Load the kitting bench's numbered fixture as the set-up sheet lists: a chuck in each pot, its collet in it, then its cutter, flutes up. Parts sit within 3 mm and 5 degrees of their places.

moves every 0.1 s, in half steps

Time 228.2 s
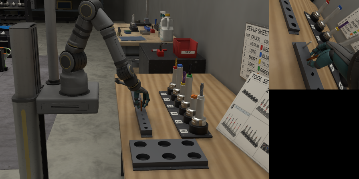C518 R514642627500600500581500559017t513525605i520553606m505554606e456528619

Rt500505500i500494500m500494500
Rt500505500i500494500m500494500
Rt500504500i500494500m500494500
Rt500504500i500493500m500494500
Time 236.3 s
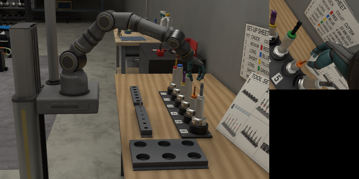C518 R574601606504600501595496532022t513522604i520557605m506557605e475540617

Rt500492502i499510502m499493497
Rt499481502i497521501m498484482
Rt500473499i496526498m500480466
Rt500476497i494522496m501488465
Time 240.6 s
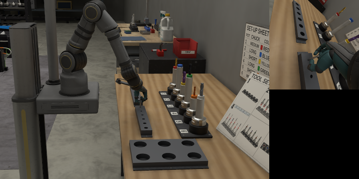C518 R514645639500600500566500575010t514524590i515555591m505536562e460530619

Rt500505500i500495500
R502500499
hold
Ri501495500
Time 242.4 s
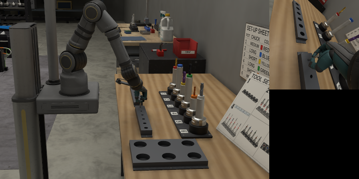C518 R514645639500600500566500575000t514530590i516545592m505536558e460530619

R500466500
R500452500
R502444499500502500500
R507430501500508500500
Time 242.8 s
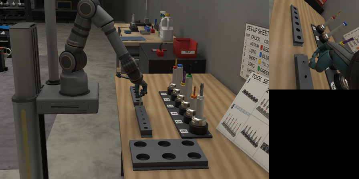C518 R514635639500600500567500574000t514530590i516545592m505536558e454526623

R514416503502512499500
R526402511502516499500
R539398516504518498500
R554400525504518498500
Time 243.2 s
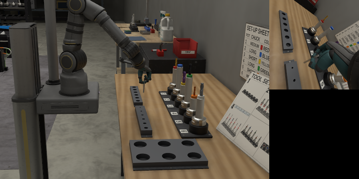C518 R520617642501600502575498567000t514530590i516545592m505536558e441523630

R563406532504518498500
R572416541502516499500
R577424548502516499500
R582432554504518498500
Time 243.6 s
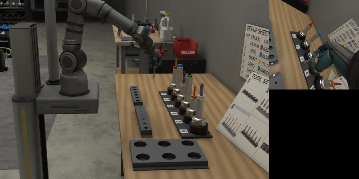C518 R533601650502600502581497558000t514530590i516545592m505536558e441523632

R584438560504518498500
R585446566504518498500
R585454568504518498500
R586462574504518498500
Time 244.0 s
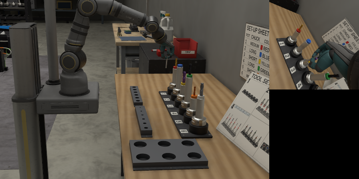C518 R549591663502600504587496548000t514530590i516545592m505536558e451525631

R583468578503518497500
R578478582503518497500
R572486582503518497500
R558498571504516498500
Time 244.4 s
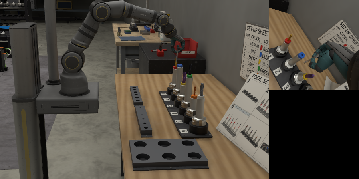C518 R564587678504600505592495538000t514530590i516545592m505536558e464531636

R542508554504514498500
R522516532503510497500
R510518513501508497500
R503512503
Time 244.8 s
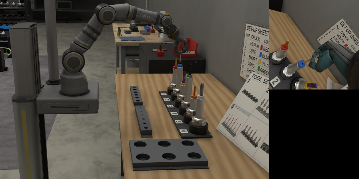C518 R568589684505600506594493532000t514530590i516545592m505536558e470535641

hold
R499500498
hold
hold
hold
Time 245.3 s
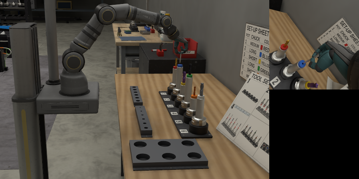C518 R568590684505600506595493531000t514530590i516545592m505536558e470535641

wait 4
R501506497
R501514497
R501516497
R501512497
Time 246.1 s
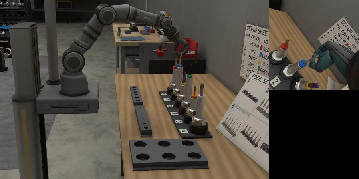C518 R568592684505600506595493531000t514530590i516545592m505536558e470535641

R501510497i501497498
R501508497
R502506499
hold
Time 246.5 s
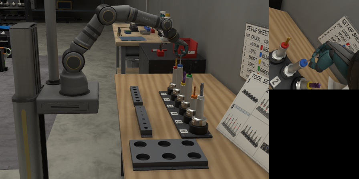C518 R569594684505600506595493531000t514530590i516544592m505536558e471535641

hold
hold
R499508498
R497518499
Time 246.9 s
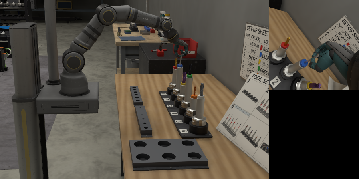C518 R569594684505600506595493531000t514530590i516544592m505536558e471535641

R497528499
R499530498
R501528497
R501526497
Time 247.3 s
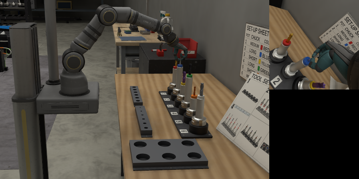C518 R568600684505600506595493531000t514530590i516544592m505536558e471536642

R499516498
hold
hold
hold
hold
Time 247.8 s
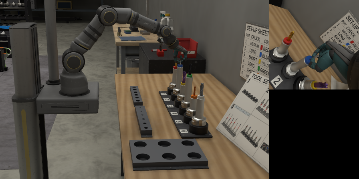C518 R568602684505600506595493531000t514530590i516545592m505536558e472536642

Rt500501500i500499499
Rt500501500i500499500
Rt500499500i500501500
Rt500498500i500502500
Rt500497500i500503500
R502500499t500497500i500503500
Rt500492500i499510499m500500502
Rt499488500i498514499m500500503
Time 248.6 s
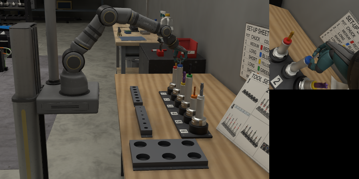C518 R568602684505600506595493531006t514525591i516550592m505536558e472536642

Rt497486501i497517500m500500504
Rt499485506i498518504
Rt500484511i499518511
Rt502484512i499514512
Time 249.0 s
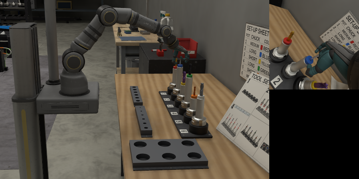C518 R568602684505600506595493531035t513507597i513573597m505536562e472536642

Rt500492506i500507507
Rt499497502
R499488498t499500500
R499472498
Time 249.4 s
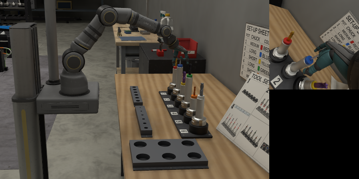C518 R568601684505600506595493531047t513498604i513580604m505536562e472536642

R495450498
R488434497
R465430495
R434434493
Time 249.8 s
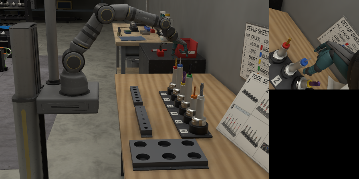C518 R566591684506600506595493531048t513498604i513580604m505536562e467533641

R412442492
R403446491
R414456493
R434466493
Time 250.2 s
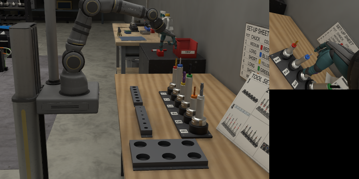C518 R549580682506600506595492531048t513498604i513580604m505536562e451525637

R459480496
hold
R496498500
hold
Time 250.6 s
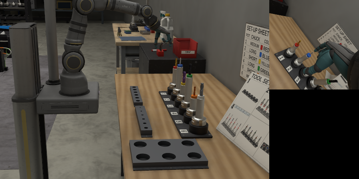C518 R543578682506600506595493531048t513498604i513580604m505536562e446524636

hold
hold
hold
hold
